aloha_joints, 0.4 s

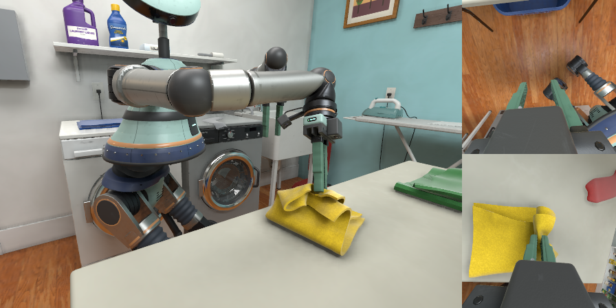R joints 87 39 -83 78 -119 110 -118, 535 -354 894, 4 -49 -87, -50 -76 41, 7. L joints 98 6 -83 83 96 -99 33, 423 -28 939, 1 0 -100, -71 -71 0, 42. Torso joints 254. Camera 449 -823 1079, -19 95 -26, 98 20 2
[1.703, 0.107, -1.446, 1.447, 1.678, -1.720, 0.572, 0.53, 1.521, 0.680, -1.451, 1.356, -2.082, 1.921, -2.056, 0.09, 0.254]

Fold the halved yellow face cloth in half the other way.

[1.698, 0.106, -1.450, 1.450, 1.673, -1.715, 0.574, 0.53, 1.573, 0.497, -1.622, 1.154, -2.036, 1.897, -2.052, 0.05, 0.257]
